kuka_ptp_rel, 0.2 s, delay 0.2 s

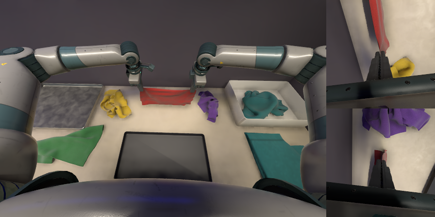R joints 88 36 -97 108 -105 79 -16, 622 -159 160, 19 0 -98, -98 0 -19, 2. L joints 85 35 -93 107 73 -82 -17, 624 150 160, 19 0 -98, -98 0 -19, 2. Torso joints 764. Base. Camera 128 2 677, 56 2 -83, 3 -100 0

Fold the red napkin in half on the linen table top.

R: PTP_REL {A1 -2.61, A2 0.86, A3 -1.66, A4 6.00, A5 -8.64, A6 0.99, A7 6.51}
L: PTP_REL {A1 -2.62, A2 0.84, A3 -1.82, A4 5.87, A5 -8.09, A6 -0.87, A7 5.94}
L: GRIP(0.7)
